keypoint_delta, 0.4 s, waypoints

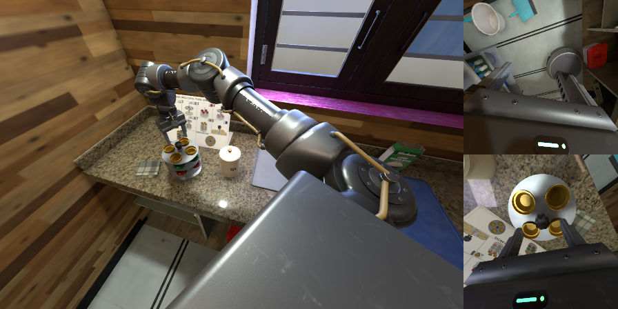R -254 474 546, -1 100 2, -72 1 -69, 74. L -531 360 -183, 0 100 0, 73 0 68, 110. Base. Head -43 47. Camera 701, 0 73 68, 100 0 0

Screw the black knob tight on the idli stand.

R572452505497493560455499500 L501500500500499499500499499 B500500500 E501500
